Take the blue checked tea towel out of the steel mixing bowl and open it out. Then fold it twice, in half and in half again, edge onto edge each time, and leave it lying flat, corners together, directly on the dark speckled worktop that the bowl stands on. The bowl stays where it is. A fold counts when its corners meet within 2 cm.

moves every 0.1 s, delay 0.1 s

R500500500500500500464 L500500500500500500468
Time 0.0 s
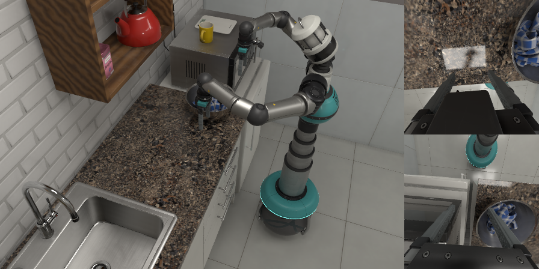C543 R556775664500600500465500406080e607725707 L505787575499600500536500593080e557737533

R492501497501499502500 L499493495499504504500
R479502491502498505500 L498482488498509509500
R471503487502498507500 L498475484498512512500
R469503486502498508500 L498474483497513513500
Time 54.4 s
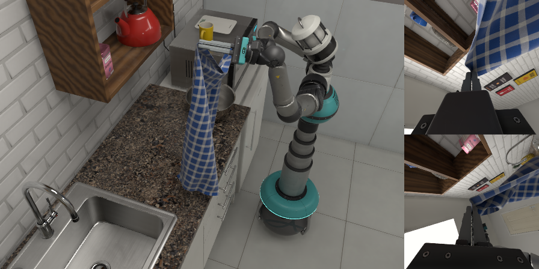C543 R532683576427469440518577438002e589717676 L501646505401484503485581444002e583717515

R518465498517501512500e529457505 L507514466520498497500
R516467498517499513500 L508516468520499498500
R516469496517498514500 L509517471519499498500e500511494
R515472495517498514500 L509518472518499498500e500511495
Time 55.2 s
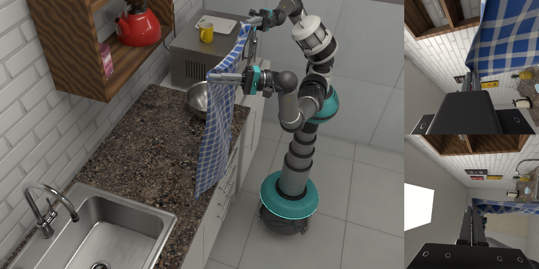C543 R545660572440475424486597480002e612692676 L509659481401490493491599494002e586725510

R506498498505498502500 L503503491
R503500499502499501500 L501501496
hold
hold
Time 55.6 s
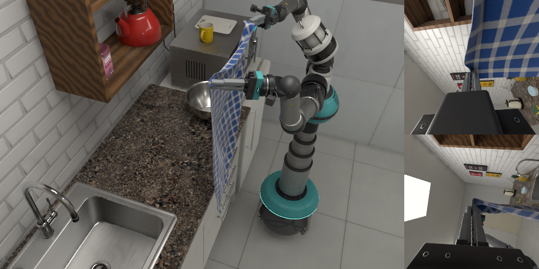C543 R547660572442477422484597483002e614690676 L510660478401490492490600499002e586725510

hold
R500500500
hold
L500500501501500500500
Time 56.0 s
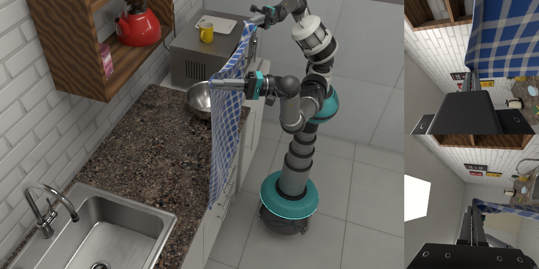C543 R547660572442477422484597483002e614690676 L510660478401490492490600499002e586725510

hold
hold
hold
hold
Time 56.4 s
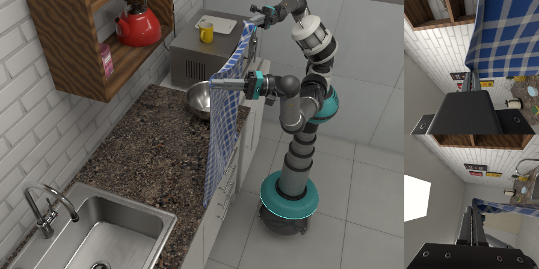C543 R546660572442477422484597483002e614690676 L510660479401490492490600499002e586725509

hold
hold
hold
hold
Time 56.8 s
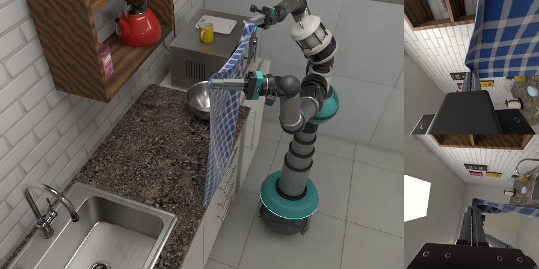C543 R546660572442477422484597483002e614690676 L510660479401490492490600499002e586725509

hold
hold
hold
hold
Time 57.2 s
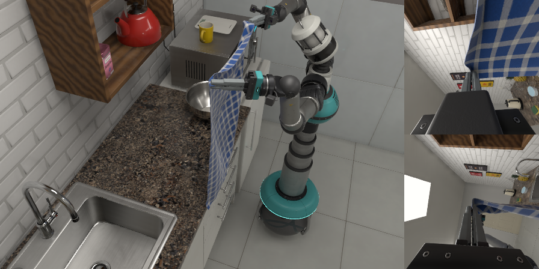C543 R546660572442477422484597483002e614690676 L510660479401490492490600499002e586725509

hold
hold
hold
hold
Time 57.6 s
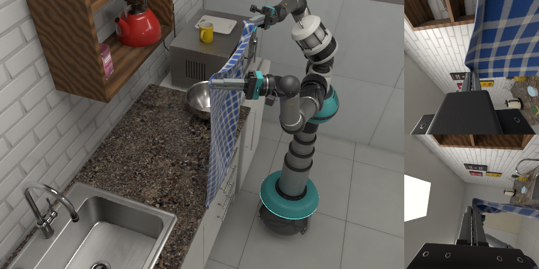C543 R546660572442477422484597483002e614690676 L510660479401490492490600499002e586725509

hold
hold
hold
hold
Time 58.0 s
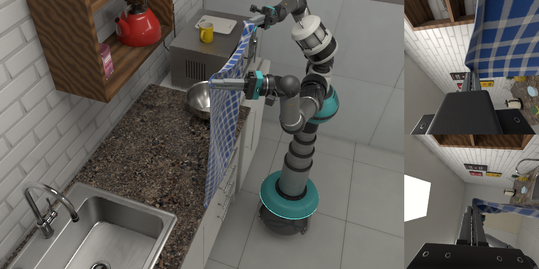C543 R546660572442477422484597483002e614690676 L510660479401490492490600499002e586725509

hold
hold
hold
hold
hold
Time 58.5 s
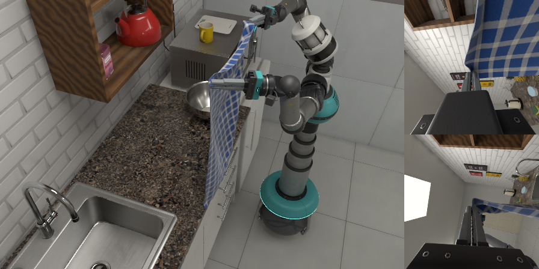C543 R546660572442477422484597483002e614690676 L510660479401490492490600499002e586725509

hold
hold
hold
hold
R506501496500499502500 L505501495500496500500
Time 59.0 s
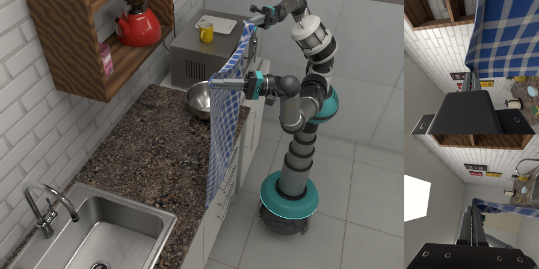C543 R546660572442477422484597483002e614690676 L510660479401490492490600499002e586725509

R511502492501498503500 L511502491500492500500
R514503490501497504500 L513504489499491500500
R513505491501497503500 L512505490499492500500
R509511493502497501500 L509510492500494500500
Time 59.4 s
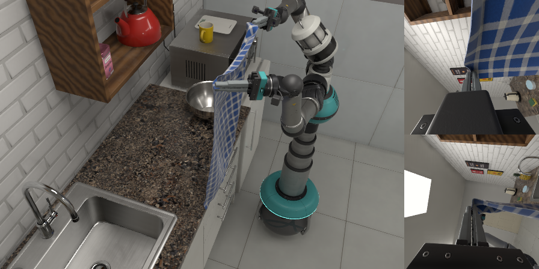C543 R551661569446476420481597484002e611692676 L514661475402490482490600497002e588730507

R506516495503498500500 L506516494
R503522496504499498500 L502522496501500499500
R500526497504499496500 L500526498
R498527499504500496500 L498527499500502499500
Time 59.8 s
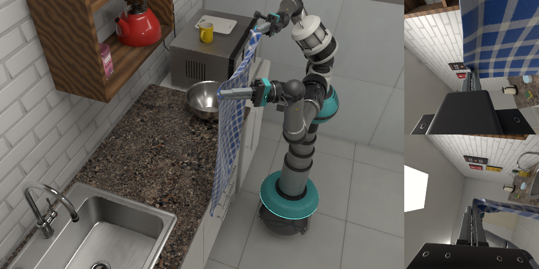C543 R553669566447480417483598488002e610693678 L516669473403491478491600498002e590738504

R495525500504501496500 L496525500500502499500
R488518503503506496500 L489518503501502499500
R479511507501513497500 L480511507501502499500
R473506511500517499500 L473506510500502499500
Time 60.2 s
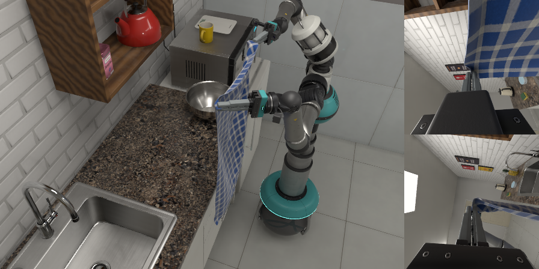C543 R549678567442487420488599493002e611692676 L513678474402492480492600499002e593744502

R470504512499519499500e508488482 L470503511500502500500
R469502513498519499500 L470502511500502500500
R470501512498519499500 L471502511500502500500
R469502513499519498500 L470502512500502500500
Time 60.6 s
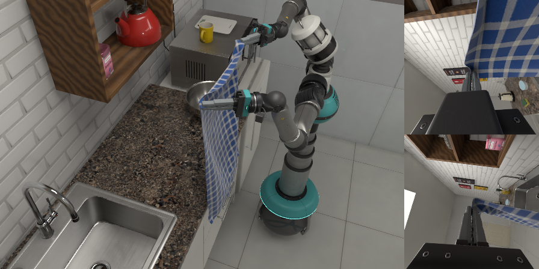C543 R536680572422487439488599494002e613688668 L500680478402493483493600498002e589741504

R469503514499519498500 L469503512500502500500
R469504514500517498500 L469504512500502500500
R468506513501515496500e499498474 L468506513501502499500
R469512512501512495500e496501478 L469512513501501498500
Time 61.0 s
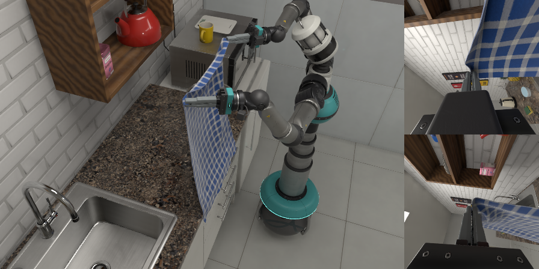C543 R523681578408489462490599497002e613687657 L486681483401493486493600499002e584737507

R473519511501509496500e491505485 L472519511500501498500
R476529510501507497500 L477529509500502498500
R479536508501505496500 L480535508501503498500
R478537508501503496500 L478538508501503497500
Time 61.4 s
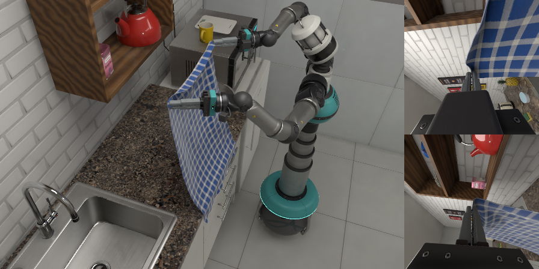C543 R510693583403496475496600499002e608690653 L474693488401497489497600500002e582739508

R475537510501503496500 L475537510500502497500
R471536512501503497500e482516497 L472536512500501496500
R469536512501502497500 L470536512500500496500
R469535512501501497500 L469535511500500496500
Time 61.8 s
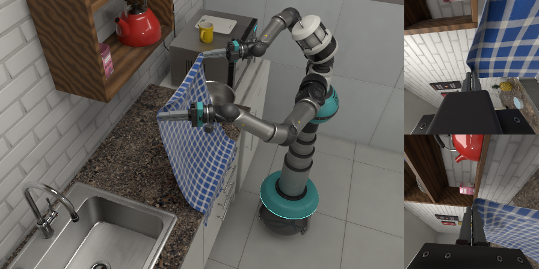C543 R499707587402501478501600500002e599698652 L463707492400501491501600500002e579740510

R470535513501501496500 L469536512501499496500
R470535513500500497500 L470536512500498496500
R471536512500498498500 L472536511500498497500
R472537511500497498500e483527503 L473537511500498497500
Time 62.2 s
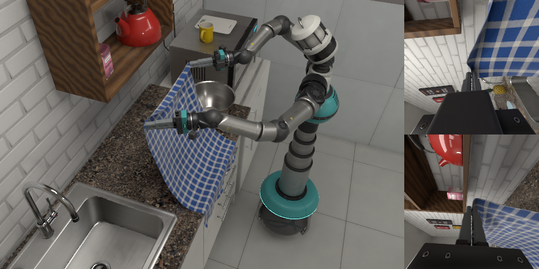C543 R485724593403506478506600501002e590709654 L449724498401507490507600500002e571741516

R474536510500497497500 L474537511501497496500e480500520
R478536509500497498500 L478536509501497496500
R481536510500497498500 L481535508501496497500
R483536509500496498500 L483538508500496497500
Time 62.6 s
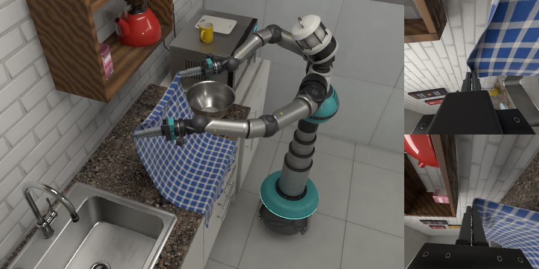C543 R476738597404509474509600501002e583721655 L440738502402512486512599502002e563742524

R484533508500496499500 L484534508500496497500
R490521505 L490521504
hold
hold
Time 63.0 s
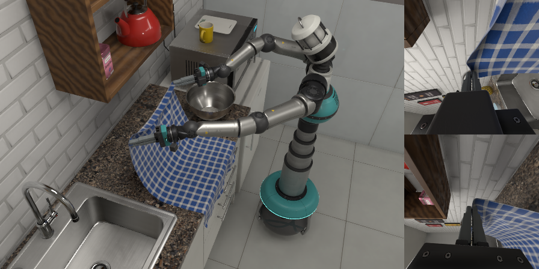C543 R470750599405510470510599501002e580730657 L434750504403515482514599502002e557745531

R501499499500500499500
hold
hold
hold
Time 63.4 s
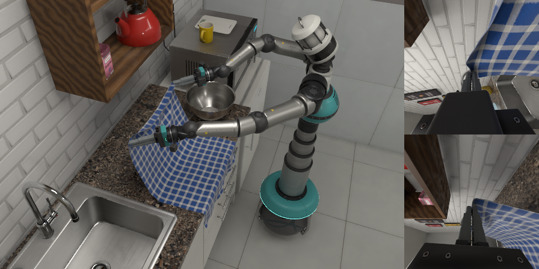C543 R470750599405511469511599501002e581730656 L434750504403515482515599502002e557745531

hold
hold
hold
hold
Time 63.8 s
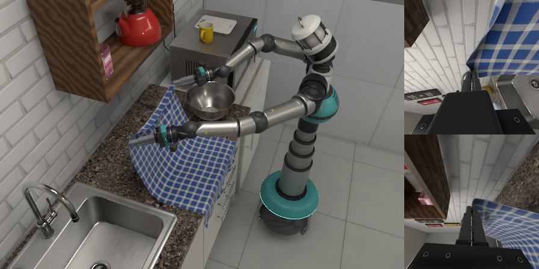C543 R470749599405511470511599501002e581730656 L434750504403515482514599502002e558745531

hold
hold
hold
hold
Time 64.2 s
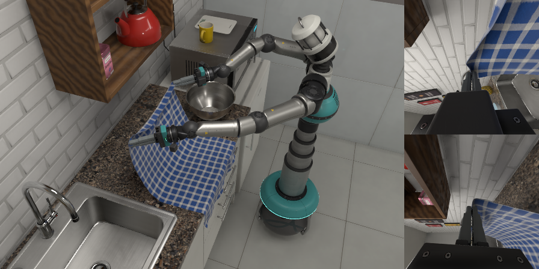C543 R470749599405511470511599501002e581730656 L434749504403515482514599502002e558745531

hold
hold
hold
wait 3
R509483496500501501500 L508483496500501501500
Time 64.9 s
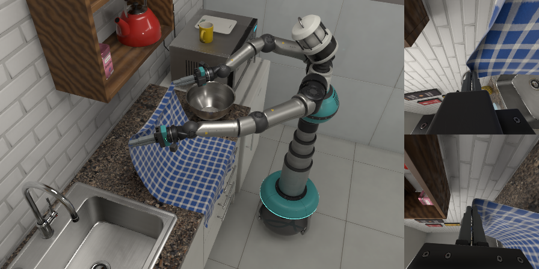C543 R470749599405511470511599501002e581730656 L434749504403515482514599502002e558745531

R517466492500503503500 L517466492500502503500
R523458490499503503500e513466497 L523458489500503504500
R522460489499503503500 L521459490500503504500
R520462491500503503500 L520461491500503503500
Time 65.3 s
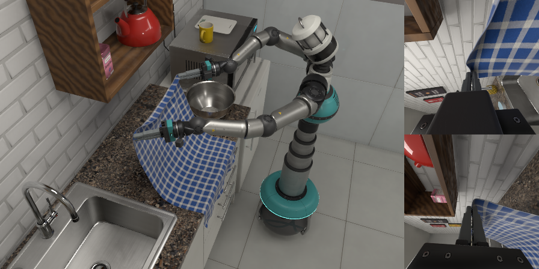C543 R478734596404506474506600500002e586717656 L442734500402510485510600502002e566742521

R522462490500502502500 L522461490500502504500
R525462490500501502500 L524461488499502504500
R526462489500501503500e518473496 L525462488499501504500
R525463490500501503500e519474495 L525463489500501504500
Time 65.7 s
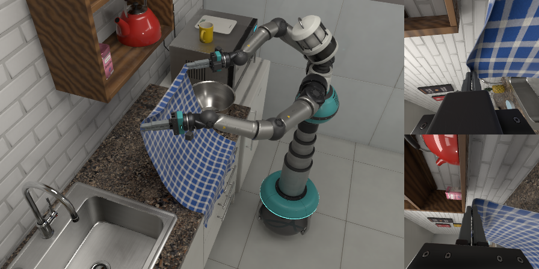C543 R489717591403502476502600500002e593705654 L452717496401504488504600500002e573740514

R525464489500501503500e519477495 L525463489500501504500
R524466490500500503500e518480495 L523466490500501504500
R522468491499500503500 L521468491500500504500
R520470492499499502500 L519470491499499503500
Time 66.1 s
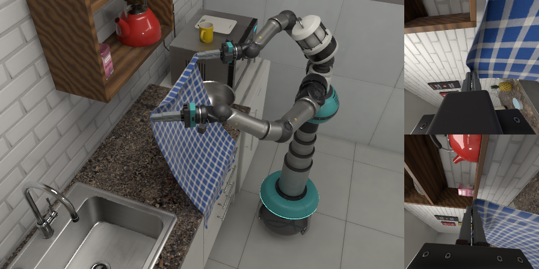C543 R499702587403498477498600499002e601696652 L463702491401498489498600500002e578738511

R519472492500498502500 L518471491
R518473492500498502500 L517473493500499502500
R516475493500498502500 L516475493500499502500
R514478494 L514478493500498502500
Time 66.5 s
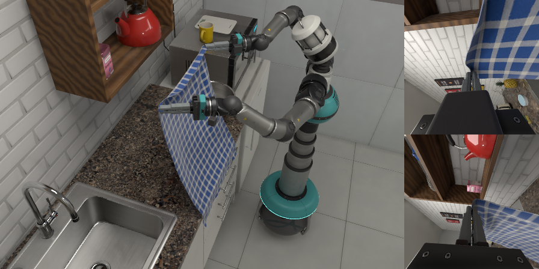C543 R507691584404495474495600499002e606691652 L470690488401496487496600500002e579736511

R512481495499499501500e511492497 L512481495
R510483496499499501500e510493498 L510483497500499501500
R508485497500499501500e508494499 L509485496500499501500
R505490498 L505490498
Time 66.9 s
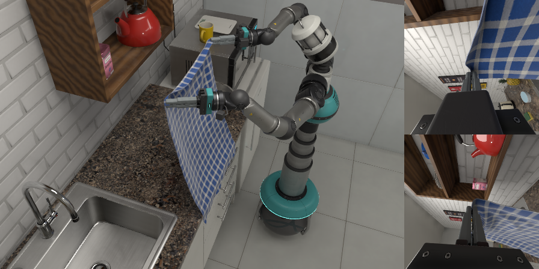C543 R512683582404494473494600498002e611688651 L475683486401494485494600499002e579733511

hold
hold
hold
hold
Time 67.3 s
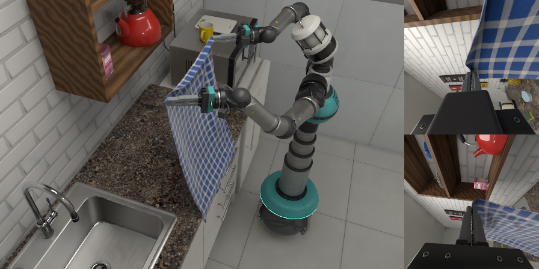C543 R512682581404494473494600498002e611688651 L476682485401494485494600499002e579733511

hold
hold
hold
hold
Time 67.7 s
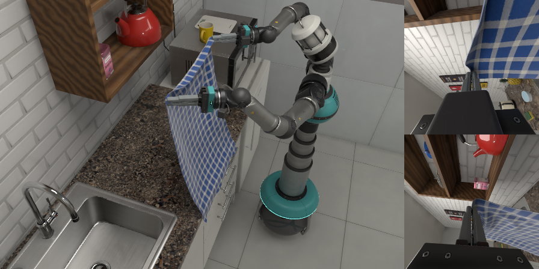C543 R512682581404494473494600498002e611688651 L475682486401494485494600499002e579733511

hold
hold
hold
hold
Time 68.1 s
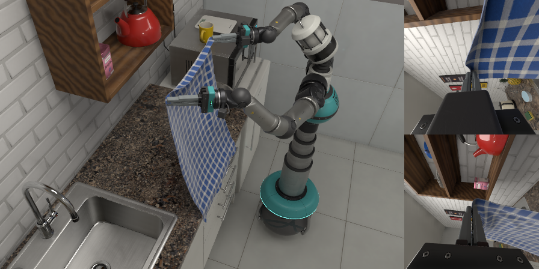C543 R512682581404494473494600498002e611688651 L475682486401494485494600499002e579733511

R500499501 L500499500
R499495501500499500500 L499495500500499499500
R499491500500498499500 L498490500500498498500
R498489501500498498500 L498489500500497497500e496483509
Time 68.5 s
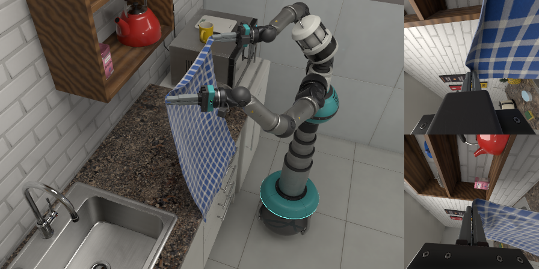C543 R512680582404495471495600498002e611688652 L475680485401496484496600499002e578731513

R499489500500498499500 L499490500500497497500
R500493499 L500493499
hold
hold
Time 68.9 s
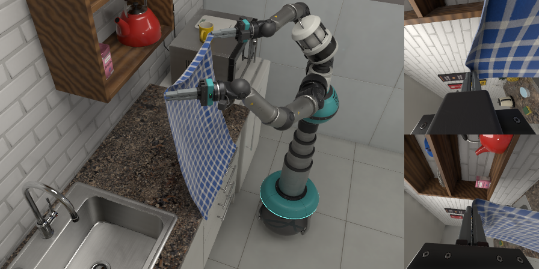C543 R511677582405496469496600498002e611688651 L475677485402498482498600499002e577726515

hold
hold
hold
hold
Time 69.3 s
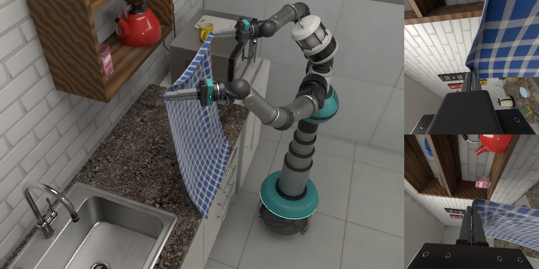C543 R511677581405495470496600498002e611688651 L475677485402498482498600499002e577726515

hold
hold
hold
hold
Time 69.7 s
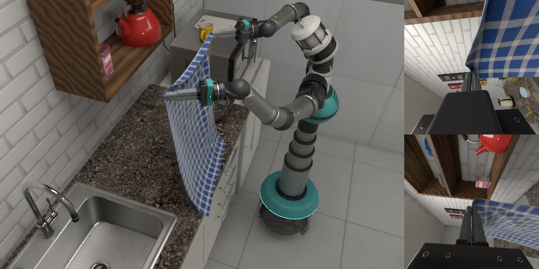C543 R511677581405495470496600498002e611688651 L475677485402498482498600499002e577726515

hold
hold
hold
hold
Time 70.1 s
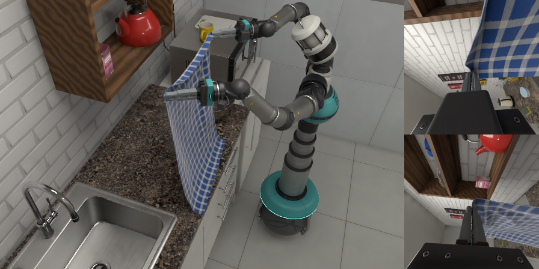C543 R511677581405495470496600498002e611688651 L475677485402498482498600499002e577726515

hold
hold
hold
hold
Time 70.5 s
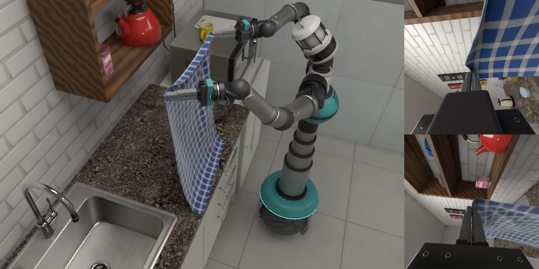C543 R511677582405495470496600498002e611688651 L475677485402498482498600499002e577726515

hold
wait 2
R496512503500502500500 L497512502500502501500
R491525506501503500500 L494524505500504502500
R487531507501503499500 L490531507500504502500
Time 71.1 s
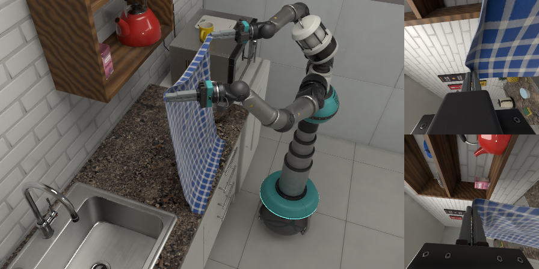C543 R510682583404496472496600499002e610689652 L473682486401497484497600499002e578731513

R484530509501504499500e490507500 L487530509500504502500
R481530511501504499500e488509498 L482529511500503500500
R477530512501504499500e484512500 L478530511500502499500
R474531513500503499500e482515501 L474531513500502498500
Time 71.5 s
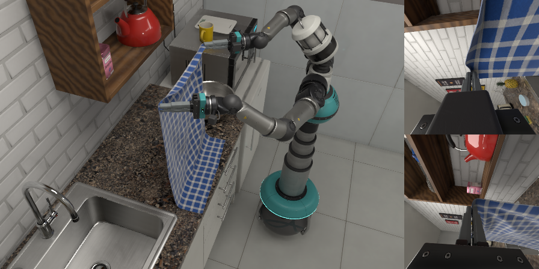C543 R502696587403498477497600500002e604693652 L466695491401496488496600499002e578736511

R474531513500503499500 L474531513500502498500
R474531513500502498500 L474532513500501498500
R472531513 L473533513500500498500
R471532514500500499500 L472533513500499498500
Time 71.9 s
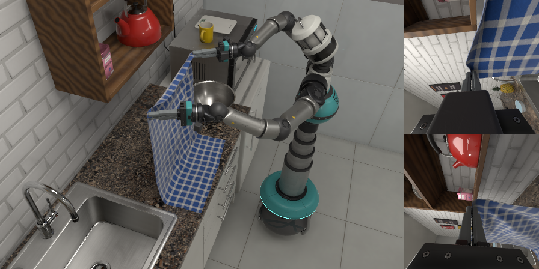C543 R490709593402500480500600500002e595702653 L454709496401499490499600499002e574738514

R472533514500499499500 L473533513501499498500
R473533513500498499500 L474534512501498498500
R474534512500498498500 L474534512500498497500
R475535512500497498500 L475534512500497497500
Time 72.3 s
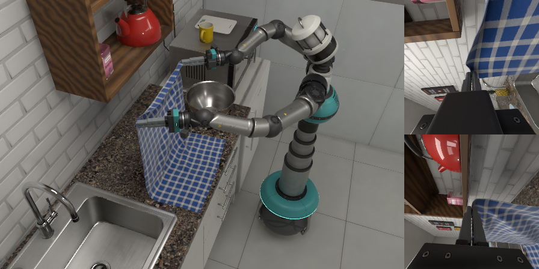C543 R476726599403502477502600500002e587714655 L441725502401503487503600500002e566740521

R476534511500496499500e486530504 L478533511501497497500
R478532511500495500500e487531504 L483531509501496497500
R480530509500494500500 L486530507500496497500
R481530509500493501500 L487529506500496497500
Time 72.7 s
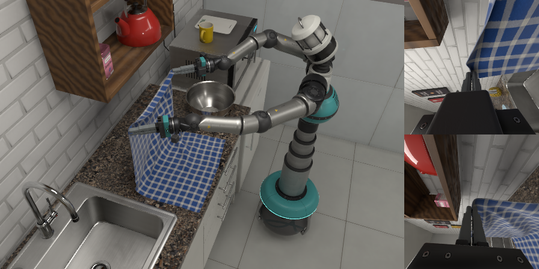C543 R468738603405503470503600500002e581728657 L434737506402507483507600501002e558743530

R482529509500493501500 L488527506501496497500
R489519507500496500500 L492517505
R497506502
hold
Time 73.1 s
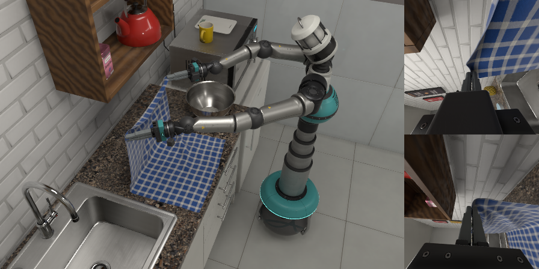C543 R463746605407502464502600500002e579739657 L431745508403509479509600502002e554745537

L501499499
hold
hold
hold
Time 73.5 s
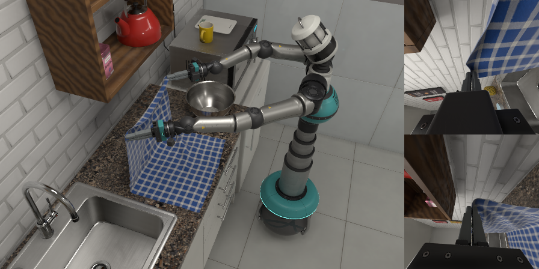C543 R463746605407502464502600500002e579739657 L431745508403509479509600502002e554745537

hold
hold
hold
hold
